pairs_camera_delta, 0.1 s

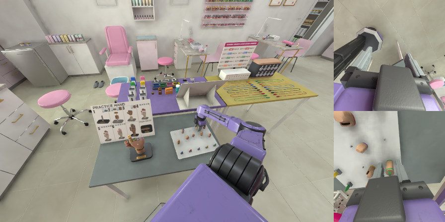R 259 142 942, 0 71 71, -23 -69 69, 36. L -493 440 170, 0 71 71, -75 -46 47, 94. Head -42 45. Camera 801, 0 -71 -71

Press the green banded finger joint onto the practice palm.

R: position x=+0 y=+0 z=+1 rotation rx=+0.1 ry=+0.0 rz=+0.0 | L: position x=+0 y=+0 z=+0 rotation rx=+0.0 ry=+0.0 rz=+0.0
